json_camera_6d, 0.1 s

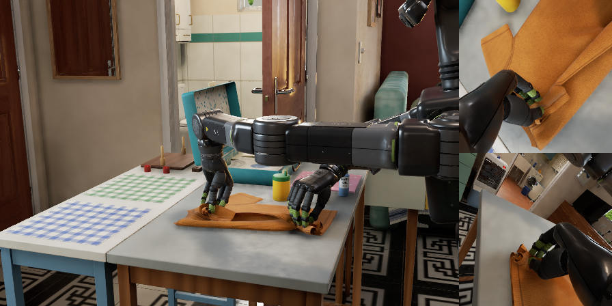R 186 166 1232, -26 96 -3, -71 -22 -67, 2, tips 15 41 122, 20 58 125, 4 58 124, -13 54 122, -28 56 109. L -39 146 1330, -25 94 -23, -46 -32 -83, 3, tips 15 -37 124, 21 -54 126, 4 -56 125, -12 -49 122, -28 -51 109. Base. Camera 460, -2 -98 -22
{"right": {"position": [0.186, 0.166, 1.232], "rotation": [0.652, 0.152, -0.743, -0.711, -0.217, -0.668], "gripper": 0.002, "thumb": [0.015, 0.041, 0.122], "index": [0.020, 0.058, 0.125], "middle": [0.004, 0.058, 0.124], "ring": [-0.013, 0.054, 0.122], "little": [-0.028, 0.056, 0.109]}, "left": {"position": [-0.039, 0.146, 1.330], "rotation": [0.854, 0.102, -0.511, -0.458, -0.319, -0.829], "gripper": 0.003, "thumb": [0.015, -0.037, 0.124], "index": [0.021, -0.054, 0.126], "middle": [0.004, -0.056, 0.125], "ring": [-0.012, -0.049, 0.122], "little": [-0.028, -0.051, 0.109]}, "base": [0.000, 0.000, 0.000]}

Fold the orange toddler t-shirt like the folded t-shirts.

{"right": {"position": [0.187, 0.167, 1.231], "rotation": [0.652, 0.152, -0.743, -0.712, -0.217, -0.668], "gripper": 0.000, "thumb": [0.016, 0.046, 0.121], "index": [0.021, 0.054, 0.124], "middle": [0.004, 0.056, 0.123], "ring": [-0.013, 0.054, 0.122], "little": [-0.028, 0.056, 0.109]}, "left": {"position": [-0.039, 0.147, 1.328], "rotation": [0.854, 0.102, -0.511, -0.458, -0.319, -0.829], "gripper": 0.001, "thumb": [0.015, -0.039, 0.124], "index": [0.021, -0.053, 0.125], "middle": [0.004, -0.055, 0.125], "ring": [-0.012, -0.048, 0.122], "little": [-0.028, -0.051, 0.109]}, "base": [0.000, 0.000, 0.000]}
